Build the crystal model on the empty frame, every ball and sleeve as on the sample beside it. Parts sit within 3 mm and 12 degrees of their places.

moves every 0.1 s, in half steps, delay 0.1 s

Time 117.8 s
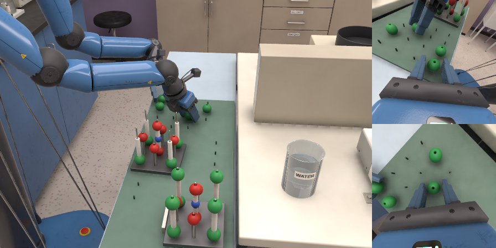C535 R502672509530588536576500435041e413599457 L477671535518547414402500479042e400615550

R500502500
hold
L500500500500500500492
hold
R500500500500500500490
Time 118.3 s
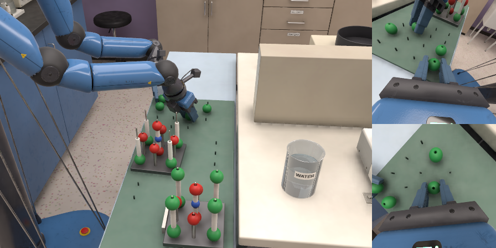C535 R502672509530588536576500435031e414599457 L477671535518547413402500479030e401615550

hold
hold
R500480498 L500480500
R499456496 L499458496
R498434488 L497440484
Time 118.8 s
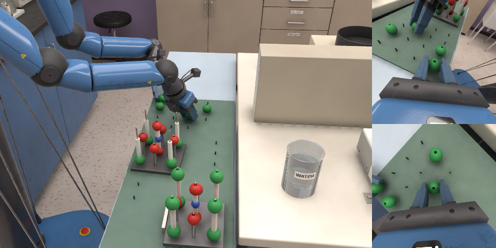C535 R502671509530588536576500435031e413600457 L477669535518547414402500479030e400615550

R493422473 L496434468
R490424453 L494436444
R486432435 L491444426
R484438424 L489454415
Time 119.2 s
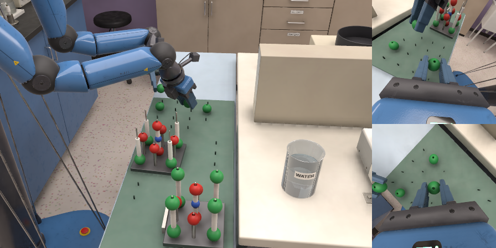C535 R500655503531588536576500435030e408604452 L476656528518547414402500479030e394616546

R483444418 L490458410
R483448416 L490462408
R484454413 L492466408
R484458411 L492468410
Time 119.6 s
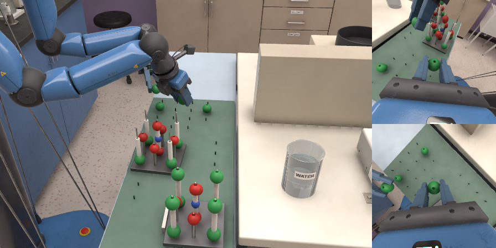C535 R497642485531588536576500435030e403608445 L474646508518547414402500479030e385617542

R482464410 L490470408
R481472406 L489472406
R479482404 L490474408
R482494410 L491474414
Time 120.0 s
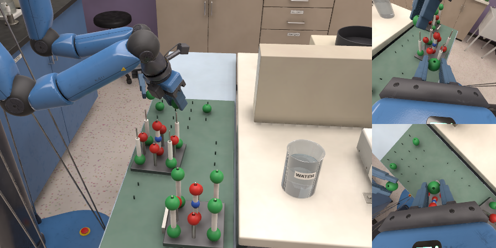C535 R492634465531588536576500435030e400610438 L472640488518547414402500479030e382617541

R484508420 L493478424
R488514443 L494484444
R494514467 L498490466
R498508486 L500496486
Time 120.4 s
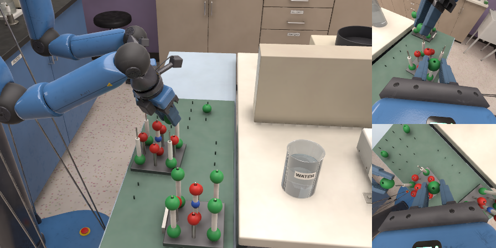C535 R489635448530588536576500435030e396611433 L470635471518547414402500479030e382617542

R500502498
hold
hold
R500506498 L500506500
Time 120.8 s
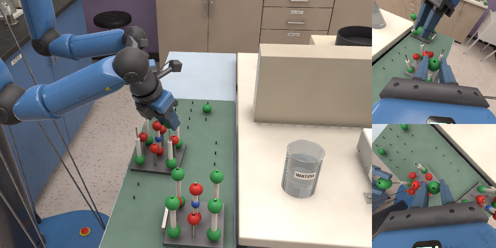C535 R488636446530588536576500435030e396611432 L470634469518547413402500479030e383617542

R499512496 L500514500
R498518498 L500518500
R498520500 L500520500
R500520500 L500522500
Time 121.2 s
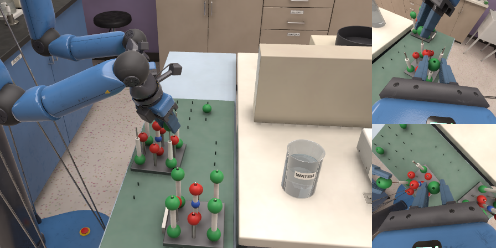C535 R488638446530588536576500435030e395611432 L470637469518547413402500479030e383617542

R500522500 L500524500
R500526500 L500526500
R500526500500500500515 L500526500500498500514
R500520500500500500511 L500518500500498500511
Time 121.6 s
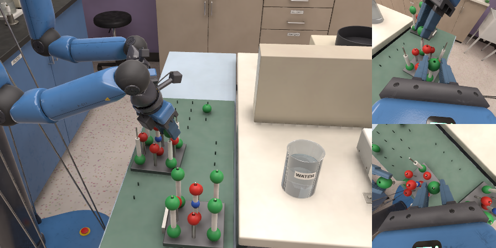C535 R488644446530588536576500435030e394612432 L470642469518547413402500479030e382617542

R500510500 L500510500
R498504500 L500504500
hold
R500500500
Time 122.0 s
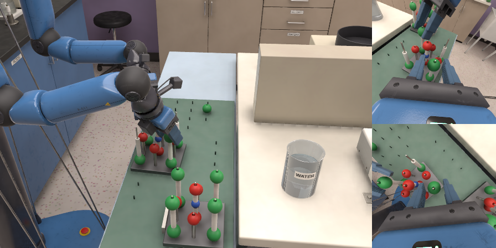C535 R488647446530588536576500435045e393612432 L470645469519547414402500479044e382617542

hold
hold
hold
R500484500 L499492514
R499466504 L497482531
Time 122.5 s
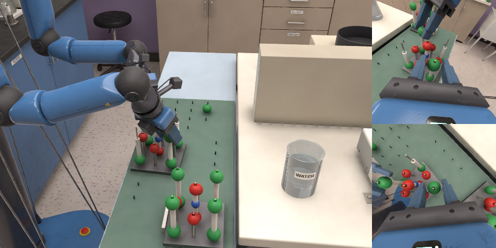C535 R488646446530588536576500435041e393612432 L470645469519547414402500479041e382617542

R497444517 L499468553
R496428533 L509456574502500502500
R491442554502498498500 L532452578511502502500
R489470575502496498500 L556458573519502505500
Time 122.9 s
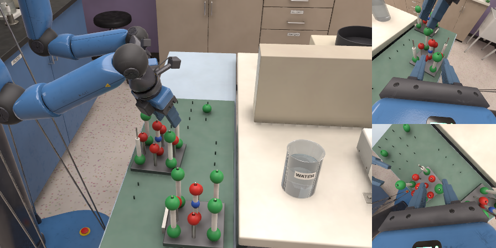C535 R488633451531588536576500435041e395611433 L471637482519548415402500479041e381617542

R488502590504496499500 L575474568527500505500
R487524598504494497500 L587490566532500507500
R485538598504494497500 L586506570534500508500
R483544599506494497500 L579518575534500508500
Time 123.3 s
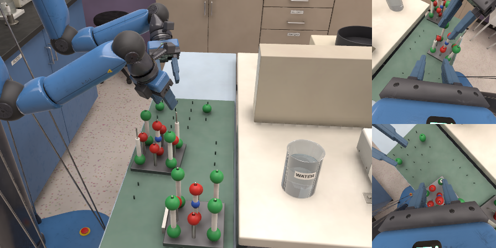C535 R485635471531587539579499438041e393612438 L488633498516566426402500479041e399615541

R483548597506494497500 L573530578534500506500
R482548595506494497500 L569536581534500506500
R482550595506496497500 L563540578532500507500
R485552596506496497500 L555538571527500505500
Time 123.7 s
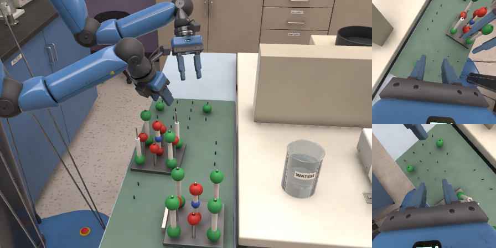C535 R481646493531585543581500442041e389613443 L505640516511583445402499479041e418610543

R486552594506494497500 L540530554517498503500
R486548592503494495500 L524518532508498501500
R485546588504496497500 L509508515
R486542580504496497500
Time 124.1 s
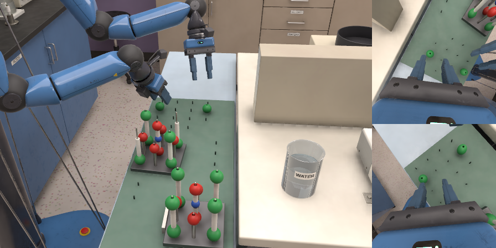C535 R478657514531583547584500445041e389612448 L512646526509588454402499479041e428605545

R490532559 L498500500
R495518538
R497508517
hold
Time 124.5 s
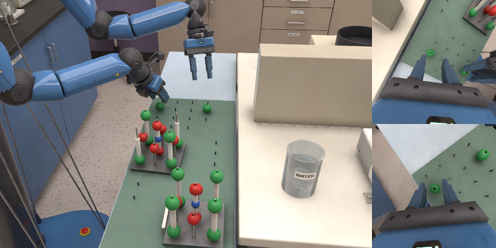C535 R476663526531582548584500446041e392611453 L512646526510588454402500479041e428605545

hold
hold
R500514498
R498528498
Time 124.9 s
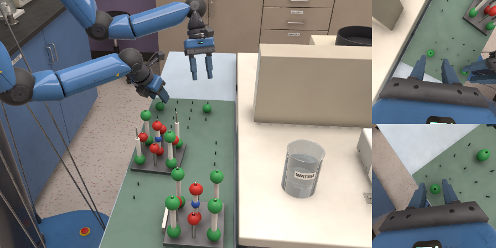C535 R476664526531582548584500446041e392611453 L512646526510588454402500479041e428605545

R498532498
R500532498
R500522500
R500512500500500500484
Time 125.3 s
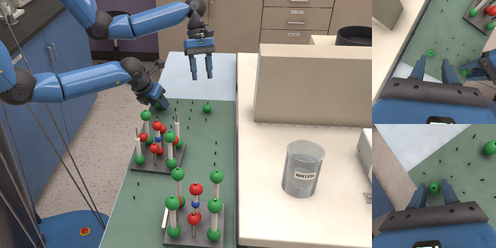C535 R476671526531582548584500446041e392611453 L512646526510588454402500479041e428605545

R500506500
hold
hold
hold
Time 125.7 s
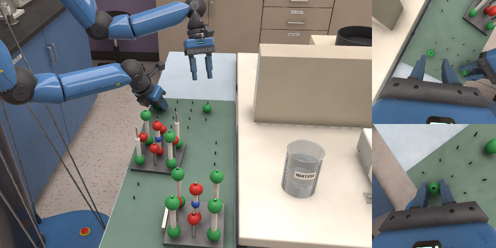C535 R476672526531582548584500446031e392610454 L512646526510588454402500479041e428605545

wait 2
R498478500500500500490 L502504498
R497454496 L501508496
R499436484 L503514493
R497428470 L504524491
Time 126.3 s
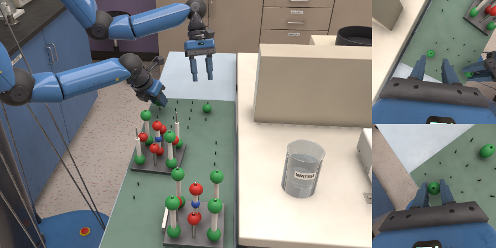C535 R476665525531582548584500446031e391611453 L513647525510588454402500479041e428605545

R495430448 L505532485
R493436428 L507540481
R491444416 L509542480
R488450411 L509542480
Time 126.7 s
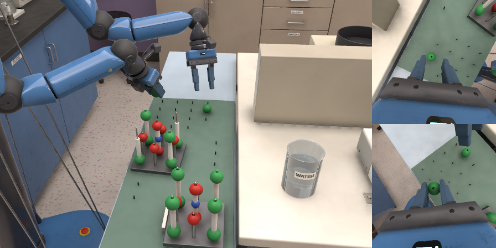C535 R474650512531582548584500446030e387613448 L514656522509588454402499479041e429605544

R488454409 L507534484
R490458408 L506526489
R488460409 L503516493
R485460407 L501510496
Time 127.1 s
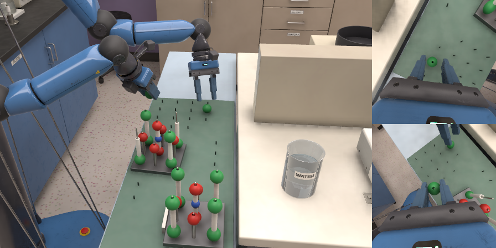C535 R472640491531582548584500446030e381615441 L516663519509588454402499479041e430604543

R487462407 L500506498
R489466404
R489470402
R489478402
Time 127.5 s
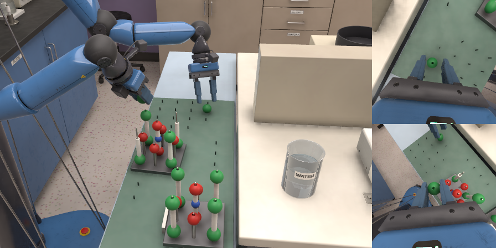C535 R469632470531582548584500446030e378616437 L516664518510588454402500479041e431604543

R490500410
R491520424
R493528450
R496526476
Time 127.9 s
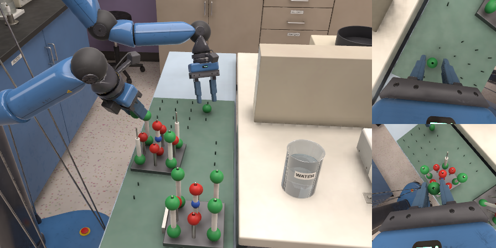C535 R467633452531582548584500446030e376616434 L516664518510588454402500479041e431604543

R499516492
hold
hold
hold
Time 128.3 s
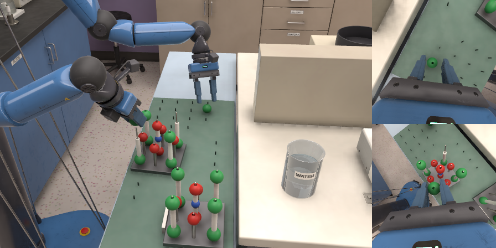C535 R466636450531582548584500446030e374616434 L516664518510588454402500479041e431604543

R500506500 L502510500
R500512500 L502520500
R500516500 L500526500
R500518500 L500528500
